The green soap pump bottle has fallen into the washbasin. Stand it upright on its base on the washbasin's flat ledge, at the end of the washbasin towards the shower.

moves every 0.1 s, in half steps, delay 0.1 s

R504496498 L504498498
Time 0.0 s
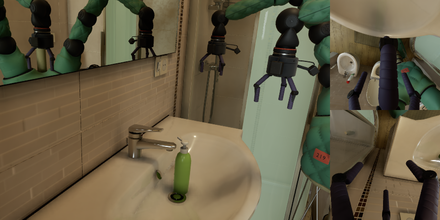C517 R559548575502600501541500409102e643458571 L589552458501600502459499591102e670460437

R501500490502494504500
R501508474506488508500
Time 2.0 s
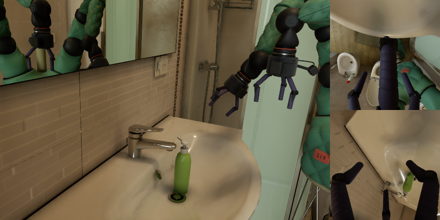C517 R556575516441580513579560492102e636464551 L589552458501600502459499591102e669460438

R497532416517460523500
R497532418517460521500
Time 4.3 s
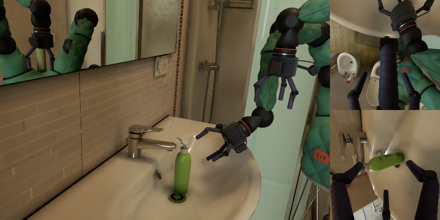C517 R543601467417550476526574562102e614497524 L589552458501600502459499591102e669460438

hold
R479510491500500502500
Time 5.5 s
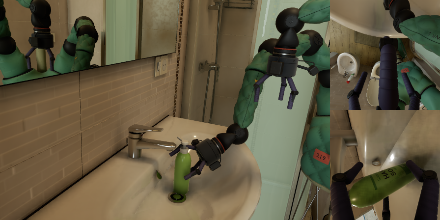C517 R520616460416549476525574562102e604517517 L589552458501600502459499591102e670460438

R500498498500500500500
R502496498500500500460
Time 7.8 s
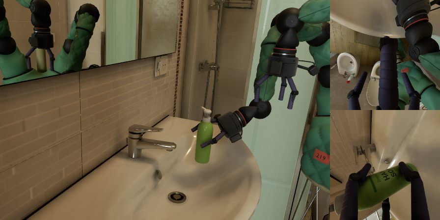C517 R540591479413549489535574558073e617489529 L589552458501600502459499591102e670460438

R533456630500530500500
R524464635500530500500
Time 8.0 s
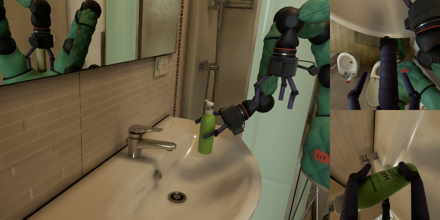C517 R542587490413549496539574554073e620485534 L589552458501600502459499591102e670460438

R516470637500532498500
R508478638500532500500
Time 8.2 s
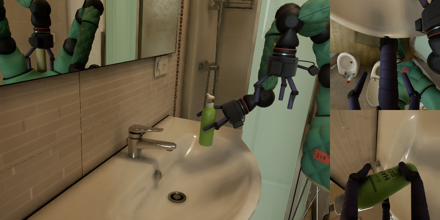C517 R544585501413549504544574551073e623482540 L589552458501600502459499591102e670460437

R502484638500534500500
R498490638500532500500
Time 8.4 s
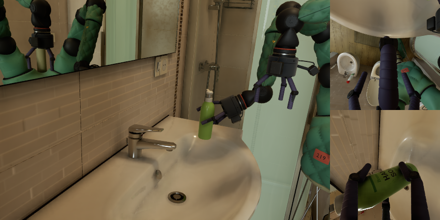C517 R544584512414549512548574546073e625480545 L589552458501600502459499591102e669460438

R494492639500534500500
R494494639500532500500
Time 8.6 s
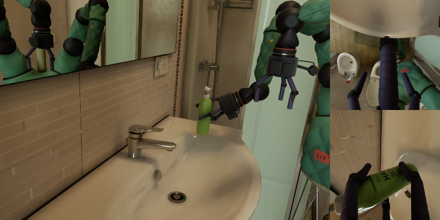C517 R543583524415549519553574541073e626480549 L589552458501600502459499591102e669460438

R494492635500532500500
R497498622500528500500
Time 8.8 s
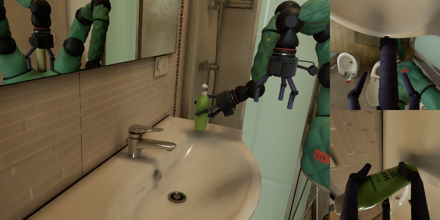C517 R542583536417549527556574536073e626479553 L589552458501600502459499591102e669460438

R500504604500524500500
R506518576
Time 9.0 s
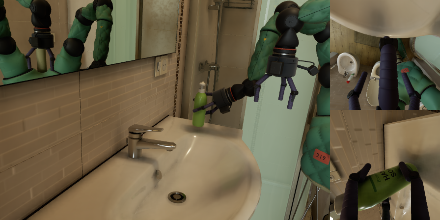C517 R541584545420549533559574532073e627480556 L589552458501600502459499591102e670460437

R511528551
R511534525
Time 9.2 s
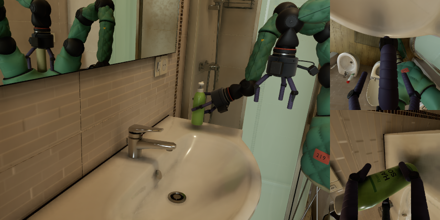C517 R542586551421550535560574530073e626481558 L589552458501600502459499591102e670460437

R509528512
R504516502
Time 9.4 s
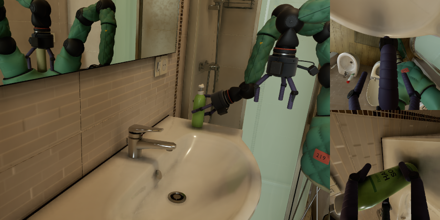C517 R542589552421549536560574530073e625483558 L589552458501600502459499591102e670460437

hold
R504504498
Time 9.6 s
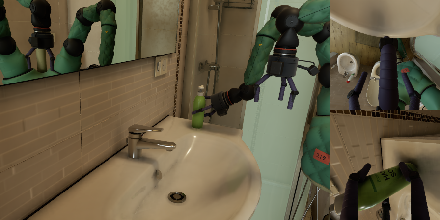C517 R542590552421549536560574531073e625484558 L590552458501600502459499591102e670460437

hold
hold
R504506498500500500528
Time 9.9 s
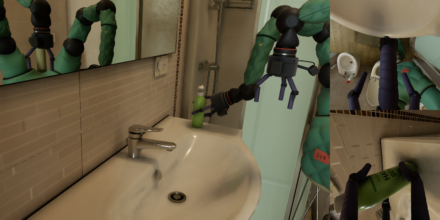C517 R542590552421549536560574530073e625483558 L589552458501600502459499591102e669460438

hold
hold
hold
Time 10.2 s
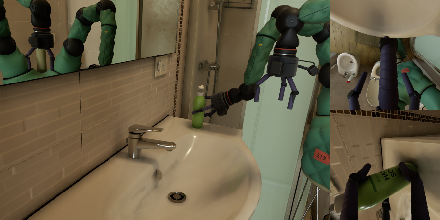C517 R542590552421550536560574530079e624484558 L589552458501600502459499591102e669460438

hold
hold
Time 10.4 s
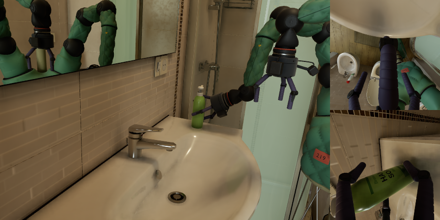C517 R542591552421550536560574530102e624484558 L589552458501600502459499591102e669460438

R512490495
R528480490
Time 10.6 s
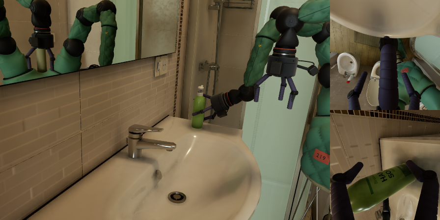C517 R542591552421549536560574530102e624484558 L589552458501600502459499591102e670460437

R547468481
R567454472
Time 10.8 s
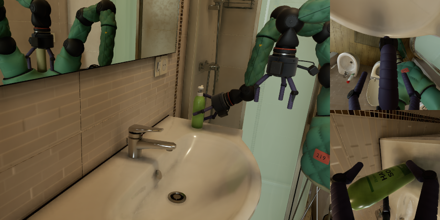C517 R544589551421549536560574530102e626482558 L589552458501600502459499591102e669460437

R580446467
R590442463
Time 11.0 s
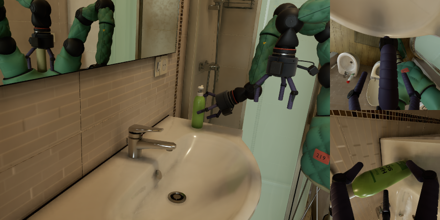C517 R550586549421549536560574530102e631478557 L589552458501600502459499591102e669460437

R592442463
R592442463
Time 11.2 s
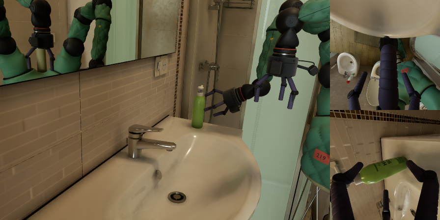C517 R558581546421549536560574530102e637474557 L589552458501600502459499591102e669460438

R584446467
R573454472
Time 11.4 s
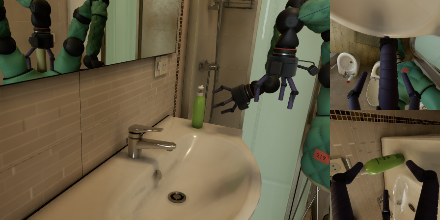C517 R565576543421549536560574530102e643470557 L589552458501600502459499591102e669460438

R553466479
R529480488
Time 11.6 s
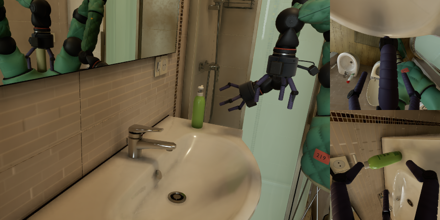C517 R571573541421549536560574530102e647467557 L589552458501600502459499591102e669460438

hold
hold
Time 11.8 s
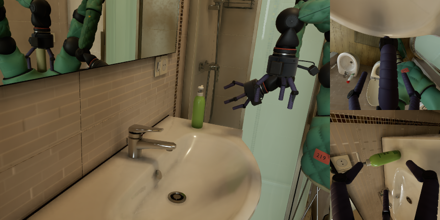C517 R573571540421549536560574530102e648467557 L589552458501600502459499591102e669460438

hold
hold
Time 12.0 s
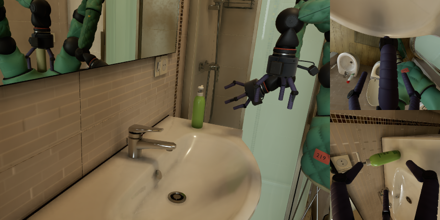C517 R573571540421549536560574530102e648467557 L589552458501600502459499591102e669460438

hold
R504496500
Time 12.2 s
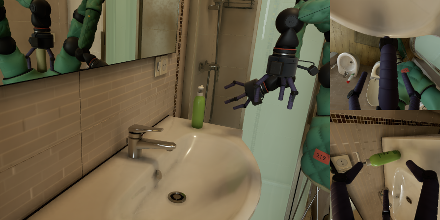C517 R573571540421549536560574530102e648467557 L589552458501600502459499591102e669460438

hold
hold
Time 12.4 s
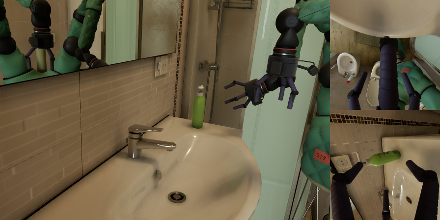C517 R573571540421549536560574530102e648467557 L589552458501600502459499591102e669460438

hold
hold
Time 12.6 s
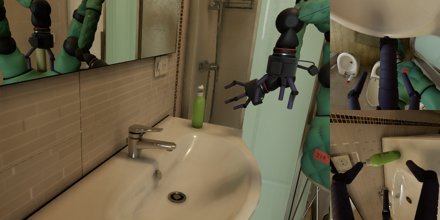C517 R573571540421549536560574530102e648467557 L589552458501600502459499591102e669460438

hold
hold
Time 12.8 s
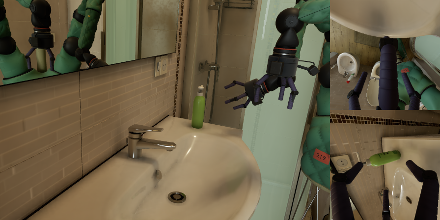C517 R573571540421549536560574530102e648467557 L589552458501600502459499591102e669460438

done
